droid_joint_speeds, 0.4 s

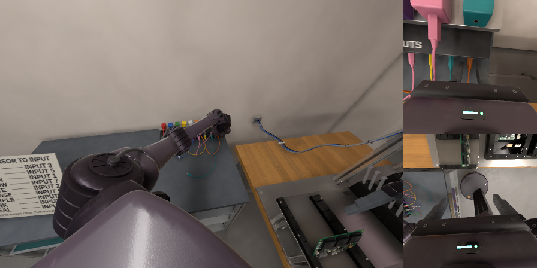R joints 164 40 -109 129 -79 61 -150, 294 -132 1300, 0 0 -100, -56 -83 0, 110. L joints 52 25 -34 34 -42 -56 100, 676 405 859, 23 29 -93, 78 -63 0, 30. Torso joints 822. Base. Head 42 45. Camera 117 56 1535, 52 47 -71, 67 -74 0

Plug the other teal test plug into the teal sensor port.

[0.00, 0.00, 0.00, 0.00, 0.00, 0.00, 0.00, 0.00, -0.03, 0.03, 0.01, 0.09, -0.04, -0.04, 0.05, 0.73, 0.000, 0.000, 0.000, 0.000, 0.00, 0.00]
